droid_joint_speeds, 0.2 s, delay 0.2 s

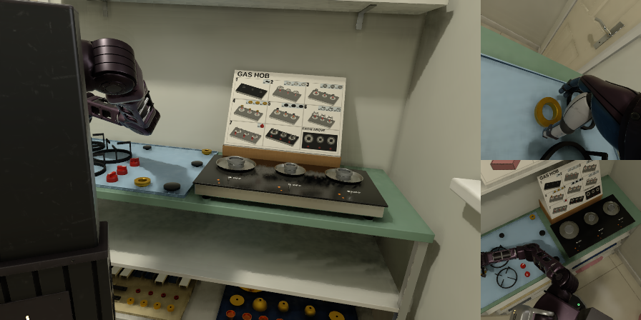R joints 54 19 -58 76 42 -62 18, 600 -12 47, 0 1 -100, 87 49 0, 69, tips 13 -2 104, 20 80 105, 5 80 105, -8 34 55, -18 33 50. Torso joints 713. Base. Camera -664 -162 417, 87 -37 -33, -37 -93 6

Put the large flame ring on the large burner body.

[0.00, 0.00, 0.00, 0.01, 0.00, 0.00, 0.00, 0.14, 0.000, 0.000, 0.000, 0.000, 0.000, 0.000, 0.000, 0.000, 0.000, 0.000, 0.000, 0.000, 0.000, 0.000, 0.000, 0.000, 0.000, 0.000, 0.00]
